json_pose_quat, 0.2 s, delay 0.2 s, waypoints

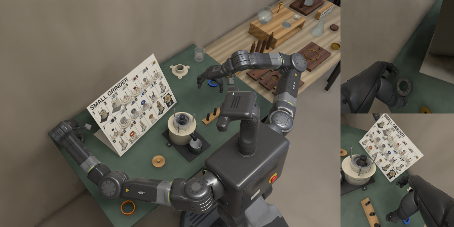R 406 -188 1003, 0 1 -100, 86 50 0, 86, tips 15 -4 124, 24 97 125, 6 97 125, -10 40 66, -22 39 59. L 693 401 856, -1 0 -100, -90 44 1, 73, tips 15 -3 124, 23 -91 125, 6 -91 125, -10 -40 66, -21 -39 60. Base. Camera -160 529 2078, 44 -37 -82, -65 -76 -1
{"right": {"position": [0.406, -0.188, 1.003], "rotation": [0.003, -0.499, -0.867, -0.002], "gripper": 0.086, "thumb": [0.015, -0.004, 0.124], "index": [0.024, 0.097, 0.125], "middle": [0.006, 0.097, 0.125], "ring": [-0.010, 0.040, 0.066], "little": [-0.022, 0.039, 0.059]}, "left": {"position": [0.693, 0.401, 0.856], "rotation": [0.004, 0.528, -0.849, -0.002], "gripper": 0.073, "thumb": [0.015, -0.003, 0.124], "index": [0.023, -0.091, 0.125], "middle": [0.006, -0.091, 0.125], "ring": [-0.010, -0.040, 0.066], "little": [-0.021, -0.039, 0.060]}, "base": [0.000, 0.000, 0.000]}

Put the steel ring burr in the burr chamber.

{"right": {"position": [0.407, -0.210, 1.002], "rotation": [0.002, -0.501, -0.865, -0.001], "gripper": 0.087, "thumb": [0.015, -0.005, 0.124], "middle": [0.006, 0.098, 0.125], "ring": [-0.010, 0.040, 0.065], "little": [-0.021, 0.039, 0.059]}, "left": {"position": [0.695, 0.401, 0.850], "rotation": [0.000, 0.525, -0.851, -0.001], "thumb": [0.015, -0.002, 0.124], "little": [-0.022, -0.040, 0.059]}}
